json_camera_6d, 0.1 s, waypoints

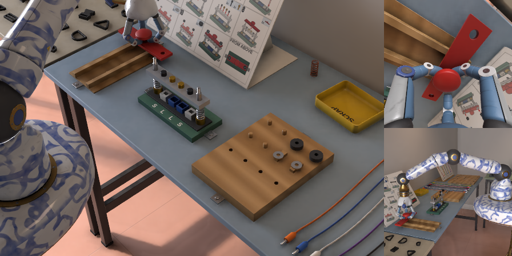R -129 -240 1695, 5 73 68, 75 -47 46, 16, tips 0 -18 131, 13 7 132, -14 8 132. Base. Camera 988, -5 -74 -67
{"arm": {"position": [-0.129, -0.240, 1.695], "rotation": [-0.655, -0.491, 0.574, 0.754, -0.472, 0.457], "gripper": 0.016, "thumb": [0.000, -0.018, 0.131], "index": [0.013, 0.007, 0.132], "middle": [-0.014, 0.008, 0.132]}, "base": [0.000, 0.000, 0.000]}

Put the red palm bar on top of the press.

{"arm": {"position": [-0.121, -0.248, 1.652], "rotation": [-0.655, -0.492, 0.574, 0.754, -0.472, 0.457], "gripper": 0.002, "thumb": [0.000, -0.009, 0.126], "index": [-0.001, -0.001, 0.121], "middle": [0.001, -0.001, 0.120]}, "base": [0.000, 0.000, 0.000]}
